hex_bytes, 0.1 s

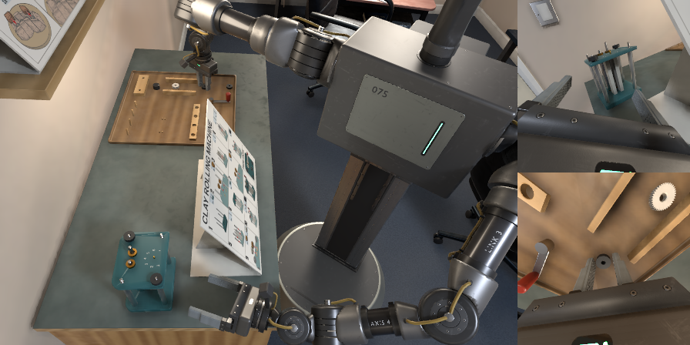R -161 898 1196, 0 100 0, -79 0 61, 32. L -68 799 297, -95 0 30, 26 50 83, 110. Base. Camera 920, 5 77 64, 100 -7 0

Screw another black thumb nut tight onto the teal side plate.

801800806800800800FFF800800800800800800000800800800
